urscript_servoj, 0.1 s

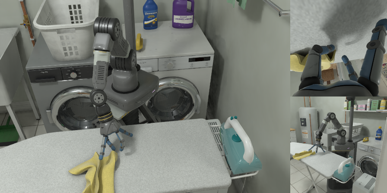R joints 65 28 121 63 25 -126, 264 -326 915, 47 -13 -87, 88 10 46, 30, tips 0 -22 123, 96 0 109, 0 21 123, -92 0 112. Torso joints 230. Camera 891 -880 1816, -51 61 -61, 78 63 -3
servoj([1.1395, 0.4817, 2.1113, 1.0991, 0.4317, -2.2039])
rq_move(194)
set_thumb([0.000, -0.022, 0.123])
set_index([0.096, 0.000, 0.109])
set_middle([0.000, 0.021, 0.123])
set_ring([-0.092, 0.000, 0.112])
set_torso([0.230])

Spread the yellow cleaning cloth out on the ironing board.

servoj([1.1461, 0.4954, 2.1089, 1.1258, 0.4358, -2.2505])
rq_move(190)
set_thumb([0.000, -0.023, 0.123])
set_index([0.096, 0.000, 0.108])
set_middle([0.000, 0.022, 0.124])
set_ring([-0.095, 0.000, 0.109])
